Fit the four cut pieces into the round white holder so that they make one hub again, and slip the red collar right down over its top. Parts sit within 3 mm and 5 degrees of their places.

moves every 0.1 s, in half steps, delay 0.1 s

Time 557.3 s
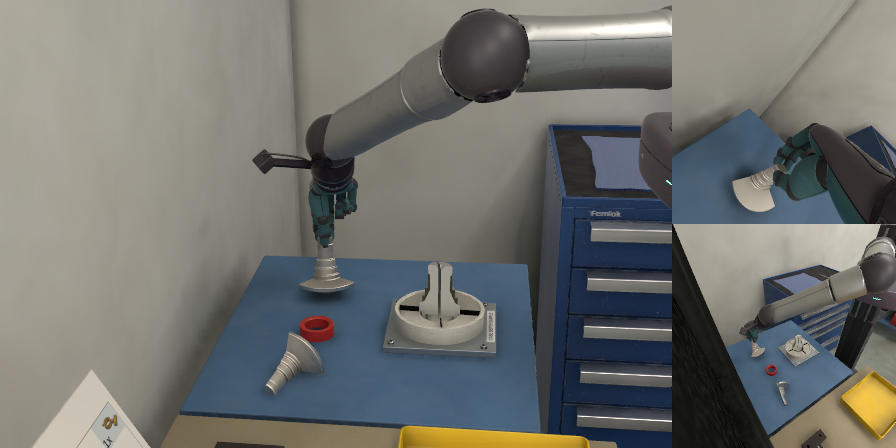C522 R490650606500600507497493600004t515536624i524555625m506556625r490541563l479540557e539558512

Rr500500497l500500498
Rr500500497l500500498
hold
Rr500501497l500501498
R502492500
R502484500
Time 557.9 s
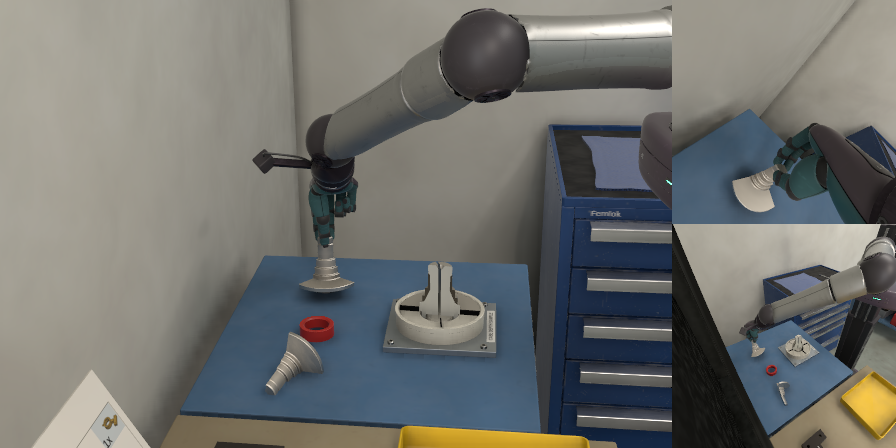C522 R490650606500600507497493600004t515536624i523555625m505555625r490541558l479540553e539557512

R502472500500502500500r500501499l500501498
R507456493502506500500
R515442482502512500500
R528430462502522500500r499501499
R541428439504536499500
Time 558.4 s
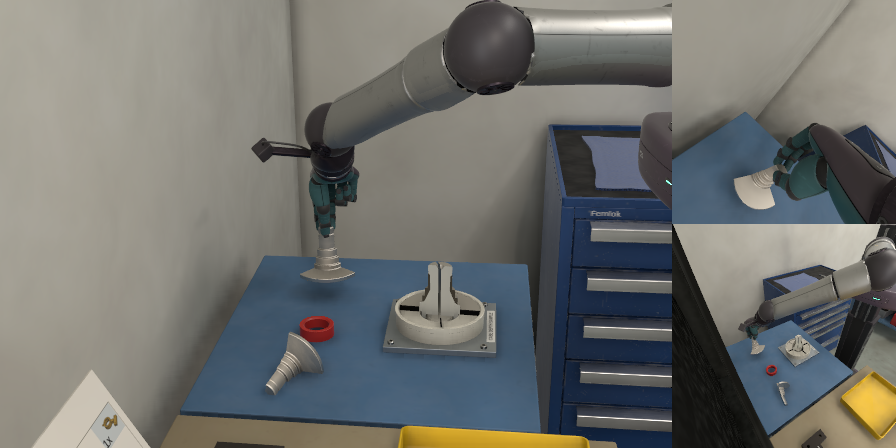C522 R491644605500600507500493600004t515536624i523555625m505555625r490542556l478542551e541554509

R554438419506548499500
R563454402507556497500
R570470395507562497500
R572484391507564495500
R572496391507566495500
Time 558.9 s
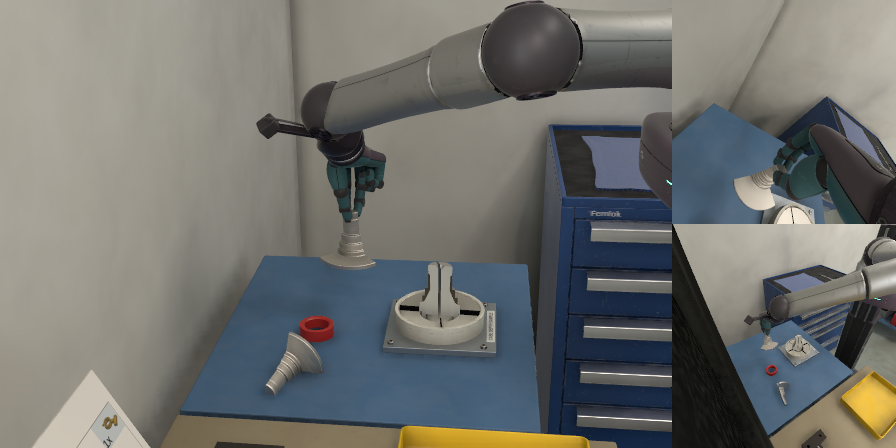C522 R502632587504599511533489594004t515536624i523555625m505555625r490543556l478542551e549553493

R572504391507566495500e528526460
R571510401505562495500
R566516419505554495500
R560518446503540494500
R552518477501526496500
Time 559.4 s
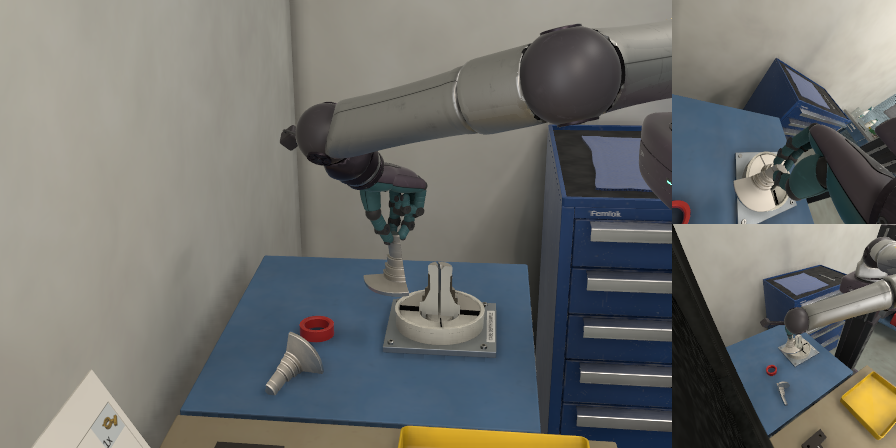C522 R517633565512599512571483568004t515536624i523555625m505555625r490543556l478542551e556557483

R542514500499514496500
R531510511
R519506511
Rt501521492i498488495
hold
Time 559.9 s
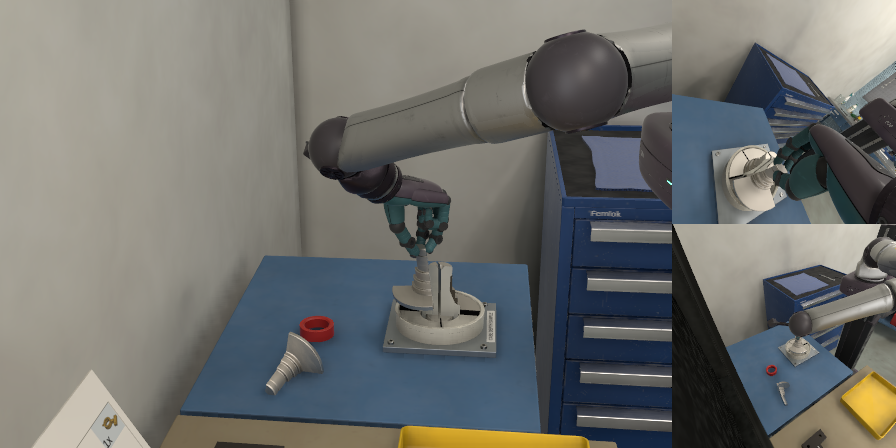C522 R525636563515598511579481559004t515536624i523555625m505555625r490543556l478542551e557558482

hold
hold
hold
hold
hold
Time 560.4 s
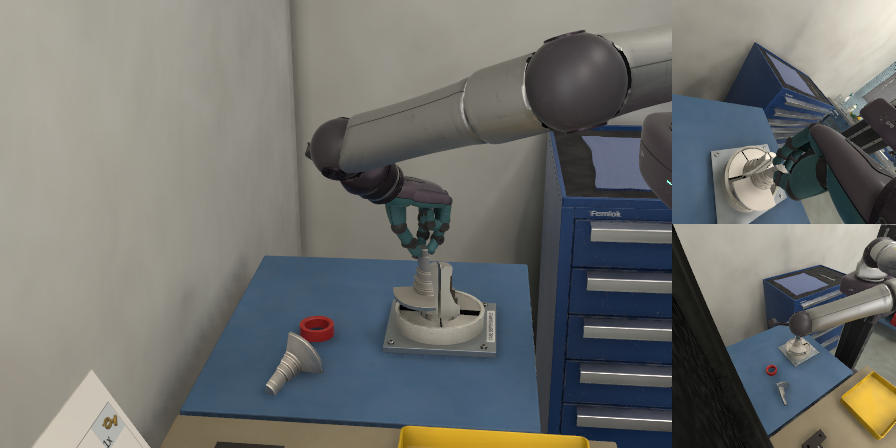C522 R526637563516598511579481559004t514536624i525553625m505555625r490543556l478542551e557558482

R503500505500502502500
R507502507499502504500
R510508512499504506500
R514512512499502506500
R514516512499502506500
R513518510t503521492i496489495
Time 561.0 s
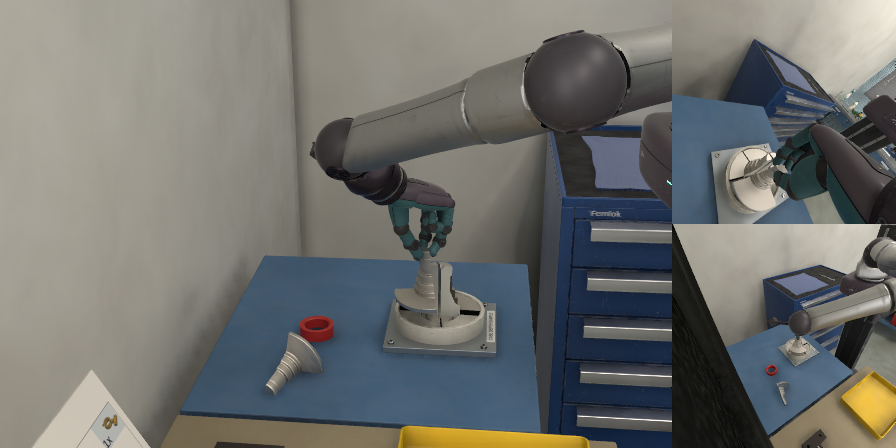C522 R527638564513599511580483558004t514536624i525553625m505555625r490543556l478542551e557559482

R509518507
R507516507
R505512505
R502508502
hold
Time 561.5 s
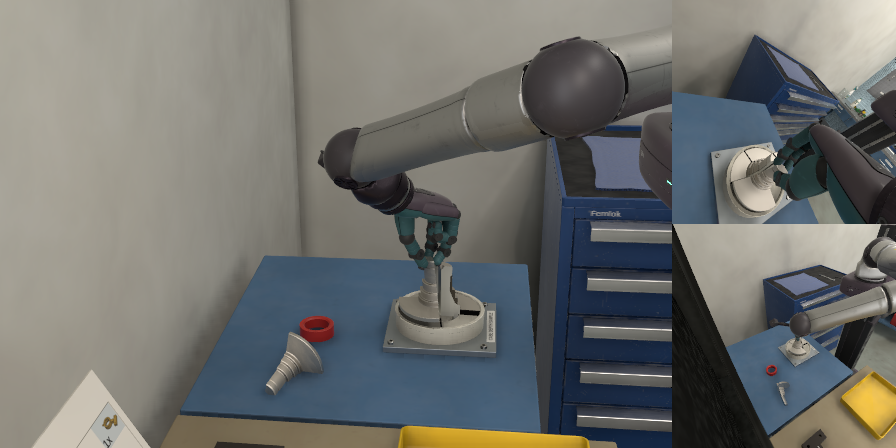C522 R528643565512599510580484557004t514536624i523554625m505555625r490543556l478542551e557560482

hold
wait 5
R504498503
R503498505
R503500505498498502500
R503502505m501491496e500504500
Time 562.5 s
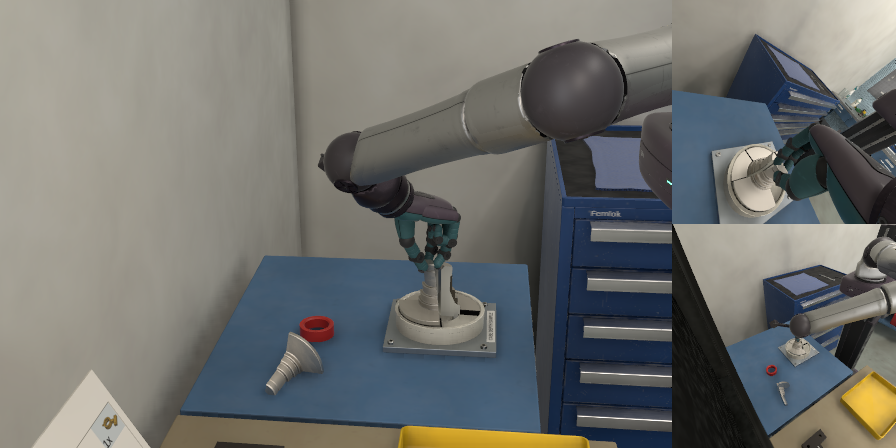C522 R528644565512599510580484557004t514536624i523554625m505555625r490543556l478542551e556561483

R504502503e500506500
R504504503e498510502
hold
R502504502
hold
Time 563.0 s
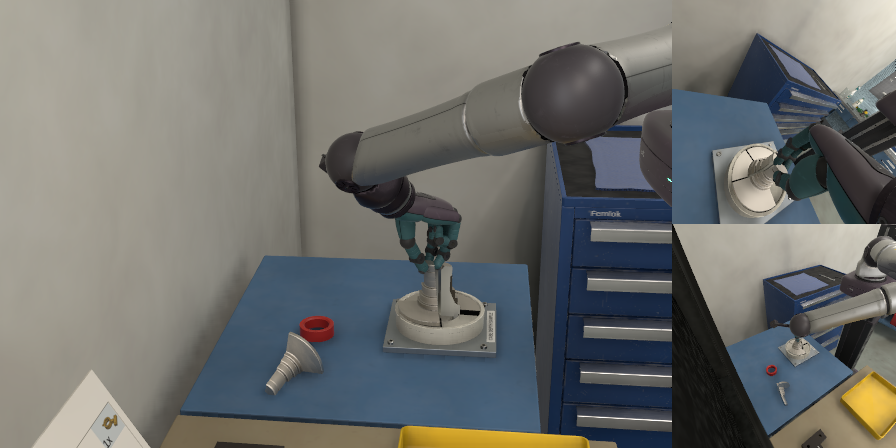C522 R528644566511599510580485558005t515535624i523554625m507556625r490543556l478542551e556562482

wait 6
R502502500
R502500500
R502498500
R502494500
hold
R504492503t504521491i498489495
hold
hold
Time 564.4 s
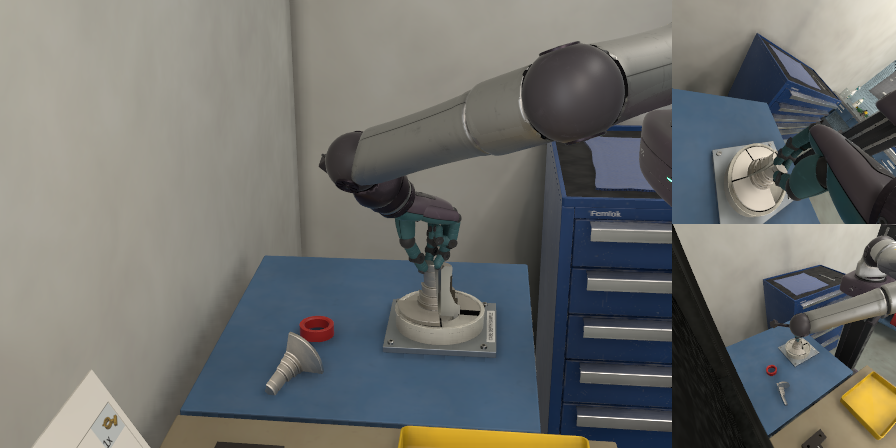C522 R528644565511599510580485558005t515535624i523554625m507556626r490543556l478542551e557561482

hold
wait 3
Rt504521492
hold
Rm498489495
hold
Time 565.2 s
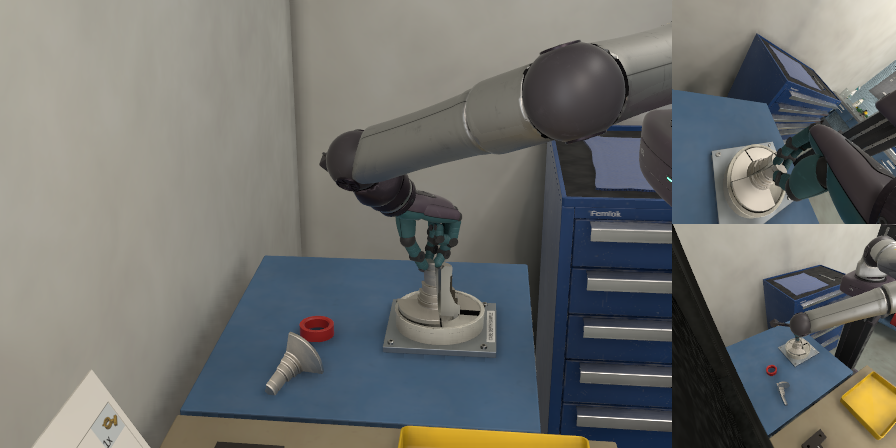C522 R529644566511599510580485558005t515535624i524554625m507556626r490543556l478542551e557561482

hold
hold
R502496502498500498500
R502498500498502498500
hold
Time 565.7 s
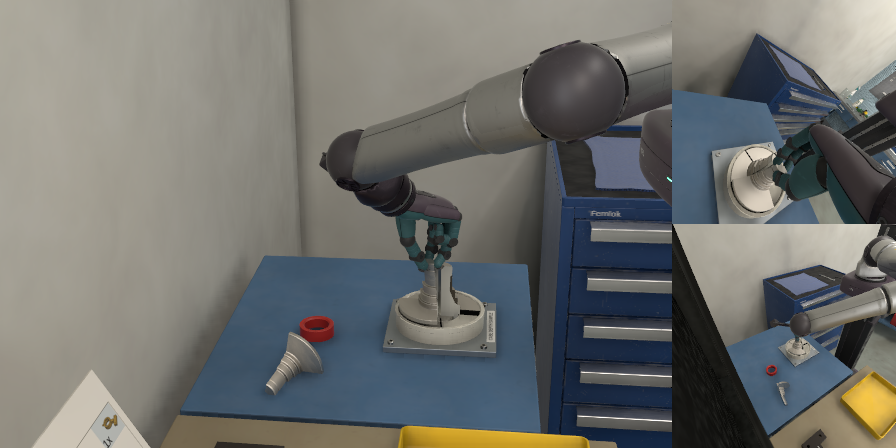C522 R529643566511599510580485558004t516535624i524554625m505555625r490543556l478542551e557561482

R502500500500504498500
R502502502
R502504502500502498500
R502506502
R502504502
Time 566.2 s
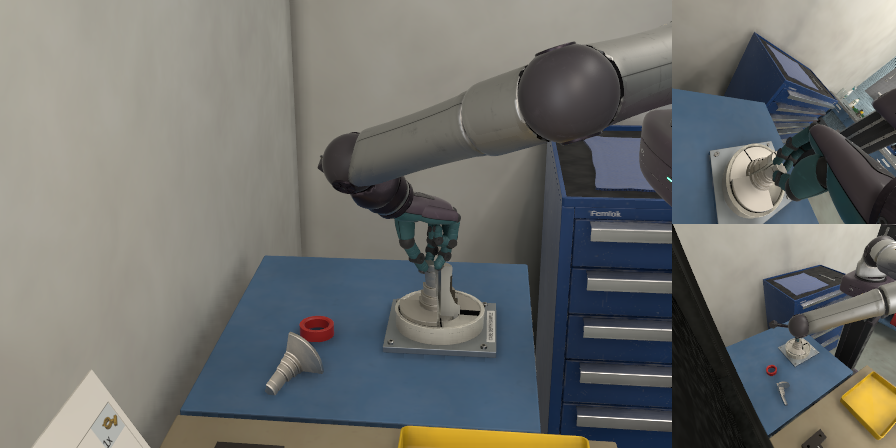C522 R529644565513599509581484557004t516535624i524554625m505555625r490543556l478542551e556562483

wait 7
R502500502
hold
hold
hold
R500498502498500500500
R500496502498498500500
R500494502498496498500t502521492m500490494
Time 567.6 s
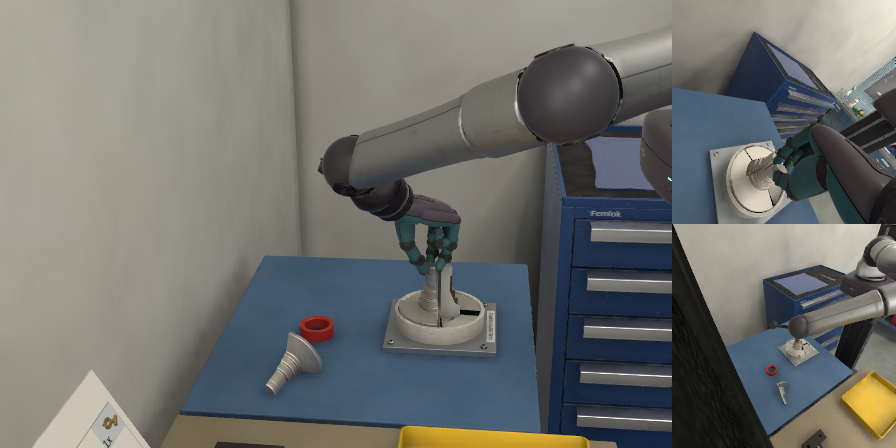C522 R529645565514599509581484557004t516536624i524554625m505555625r490543556l478542551e555562484

R500492502498492498500
R500492502499490496500
R502492502499490496500
R502492502498492498500
hold
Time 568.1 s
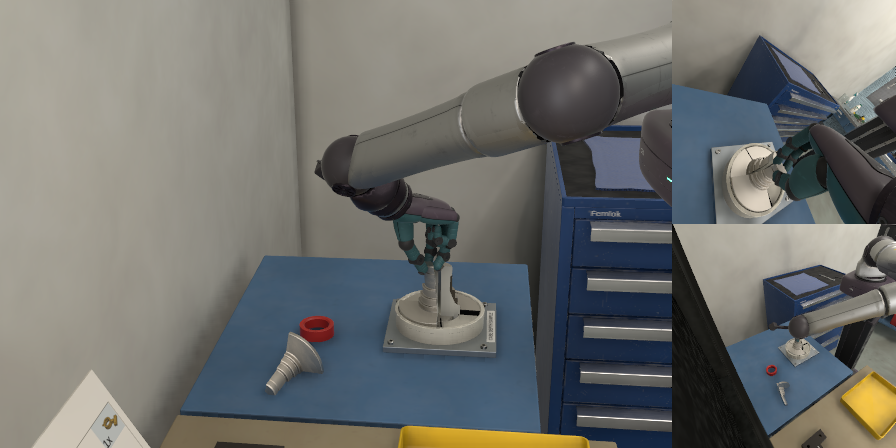C522 R528644565516598508577483561004t516535624i524554625m506554625r490543556l478542551e556562483

hold
hold
hold
hold
hold
hold
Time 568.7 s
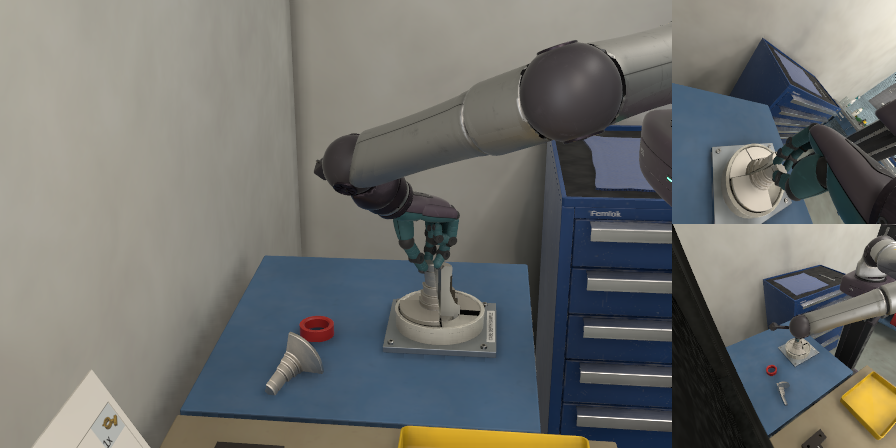C522 R528644565516598508576483563004t516535624i524554625m506554625r490543556l478542551e556561483

hold
R502496502500498500500
R504496503500496500500
R504496503500494500500
R504498503498496502500
R502500502498496502500
R502502502
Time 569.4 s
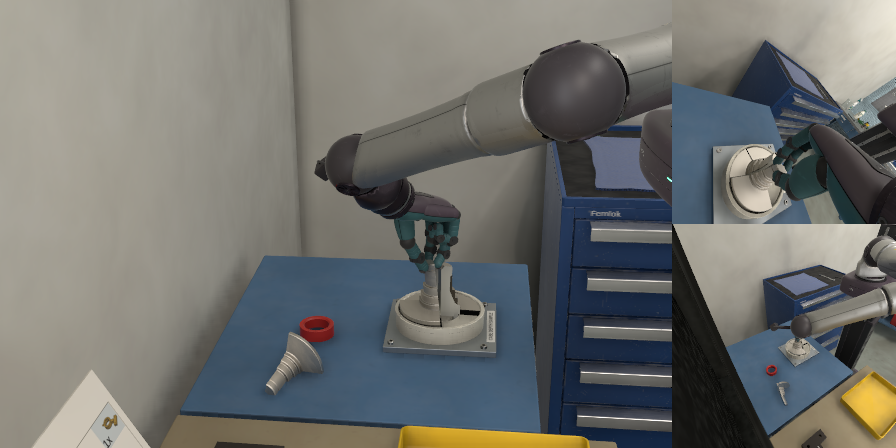C522 R529644565515598508574483565004t516535624i524554625m506554625r490543556l478542551e557561482

R502504502
R504504501t500521491m500491495
hold
R502500502
hold
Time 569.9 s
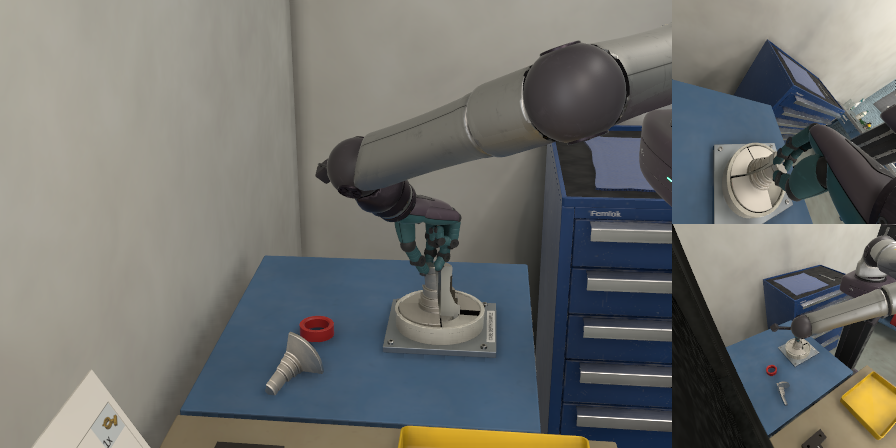C522 R529645565515599508574483565004t516536624i524554625m506555625r490543556l478542551e557561482

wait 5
R502500500t500511497i498494498m500495498
Rt500499500i500499500m500499500
Rt500498500i500502500m500502500
Rt500497500i500503500m500503500
hold
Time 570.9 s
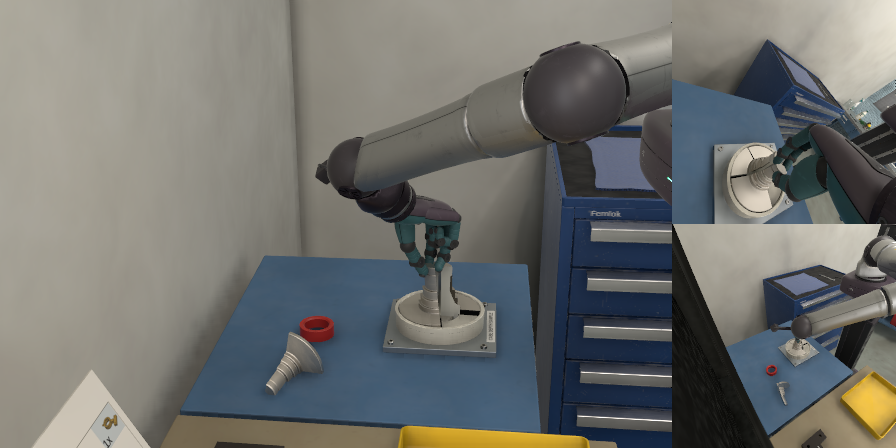C522 R529645565515599508574483565007t516534624i524556625m506556626r490543556l478542551e557561482

Rt500500499
Rt500501500i500501500m500500499
R500500502t500501500
R498498500
R498496500m500499499
R496488499
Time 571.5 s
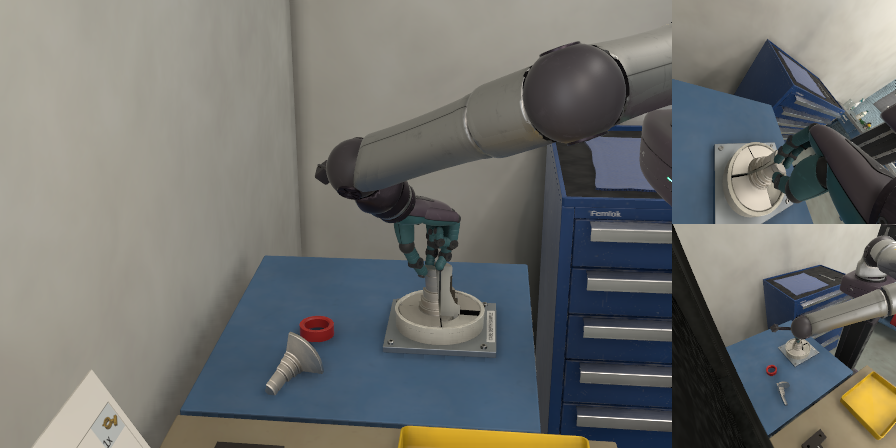C522 R528645565515599508574483565011t516533624i524558625m506560625r490543556l478542551e557561482

R492480497500498502500i500500499m500498499
R480472487501492504500t500492500i501511499m500509499r500499502l500499501
R461468476503486508500i500512500m500510499r500498506l501498505e521490479
R441470463504478515500t500493501i499508501m500508501r500499505l500498504
R420476452503470519500l501499506
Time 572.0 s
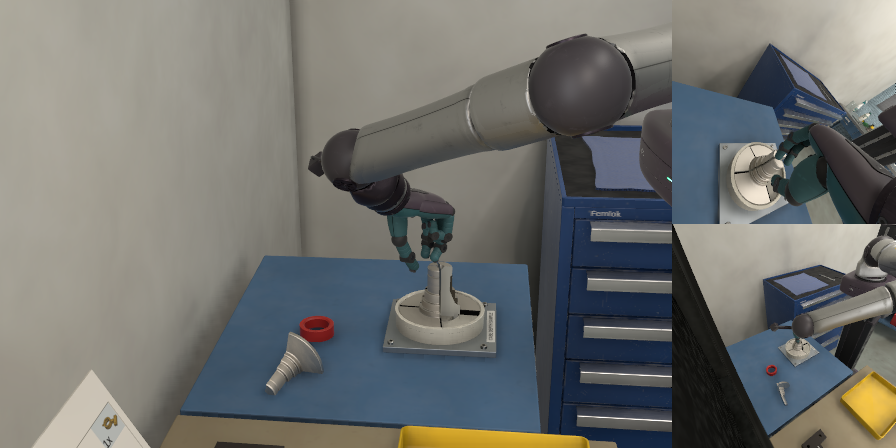C522 R525641563512599509572484568025t515528624i525568625m506567624r490541558l478541553e558559480

R407484444505464523500r500500502
R400494439503460525500r500500502l501499504
R398504439502460527500r500500502l500500502
R400516439500460526500r500500502l500500501e519520482
R409534446499464524500r500500502e512534488
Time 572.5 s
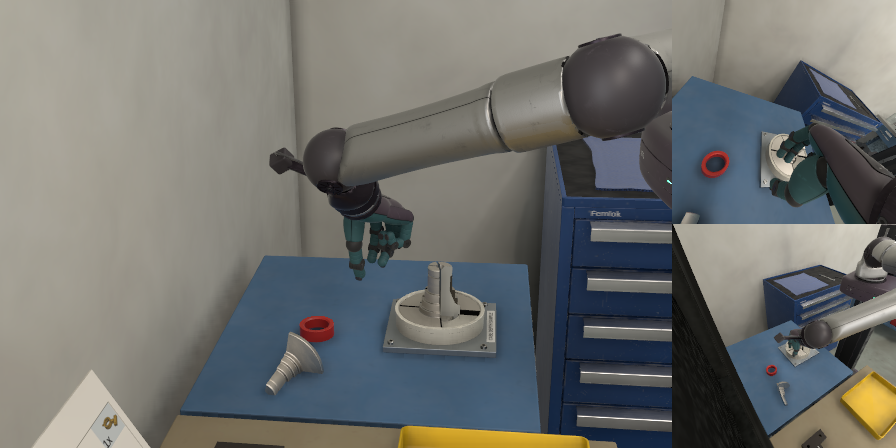C522 R504638551494599513553493584030t515524625i523569626m506570625r490541563l479539559e564558475

R422550454499468520500
R440556465498476516500r500499501
R461550478498482512500r500499501
R479534489
R492518497
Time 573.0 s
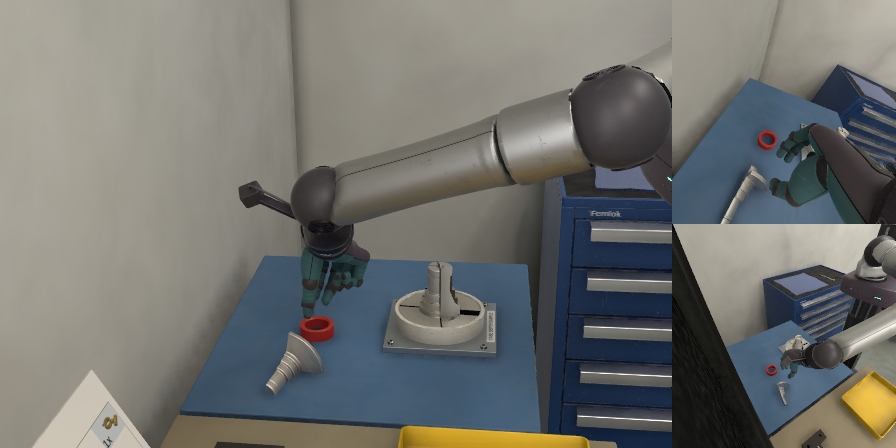C522 R487648541477597509534499594030t515524625i523569626m506570625r490540566l478539559e566566474

hold
R502500502
hold
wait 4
R500506502t500502500i500499500m500499500
R497514504t500507499i500497499m500497499r500500499l501500499
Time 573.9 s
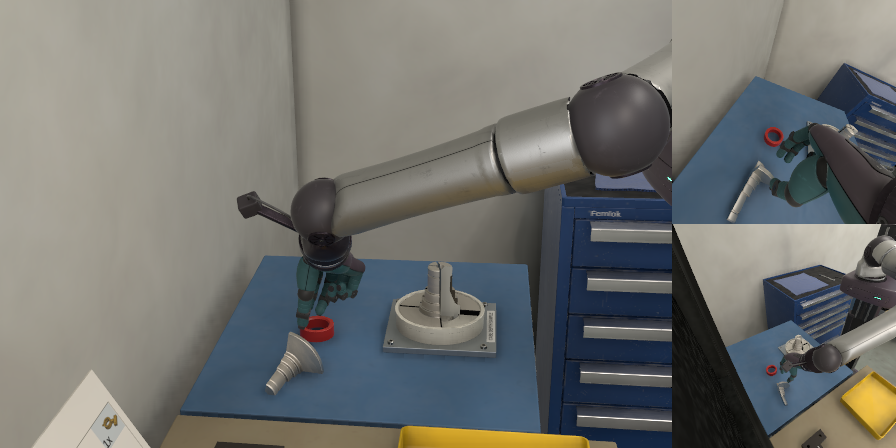C522 R485650540476597508532500595030t515525625i523569626m506570625r490540566l478539559e566567474

R495526505t500501500i500499500m500499500r500500501l501500500
R493534507i500499500m500499500r500500501
R491540507
R491542507
R491538507
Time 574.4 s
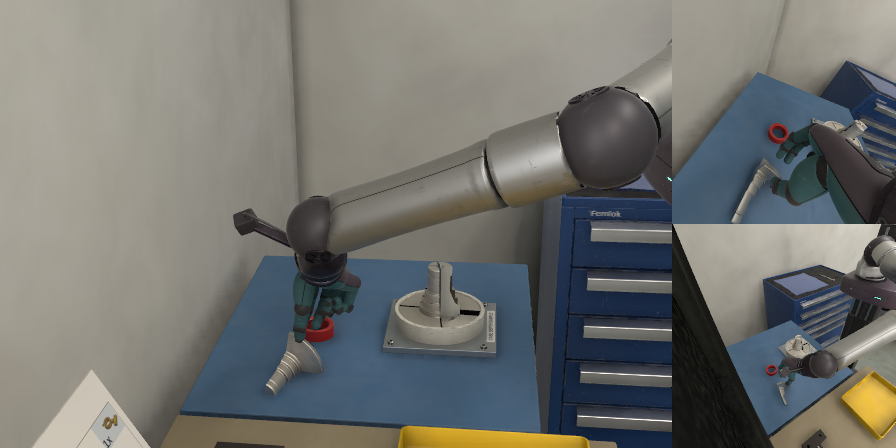C522 R483657541476597509533500595026t515526625i523567625m506568625r490540566l479539559e564571476

R493532505t500506500i500495500m500495500
R495524503
R500516502t500506500i500495500m500495500
R502508502t500505500i500495500m500495500
Rt500505500i500495500m500495500
